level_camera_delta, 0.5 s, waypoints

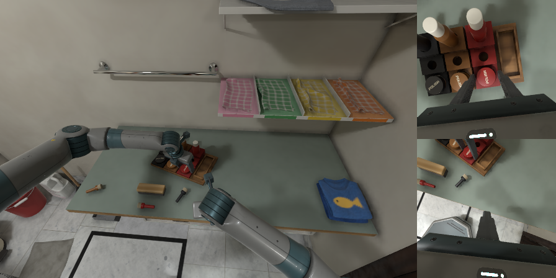R -1 687 313, -3 93 37, 100 0 7, 0. L -138 790 591, 11 97 22, 90 0 -43, 66. Base. Camera 834, -2 71 71, 100 3 0

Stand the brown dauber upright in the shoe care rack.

R500500500500500500500 L491461498500500500500 B500500500
